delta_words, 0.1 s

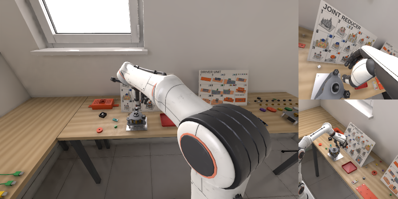R -50 438 606, 0 100 1, 43 -1 90, 34, tips 21 39 177, 34 94 178, 9 94 178, -14 57 94, -31 55 85. Base. Camera 586, 0 56 83, 100 0 0

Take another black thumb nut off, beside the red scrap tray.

R left 30 down 6 near 3 cw 2 close 1t500500500m500500500r500500500l501500500 B500500500
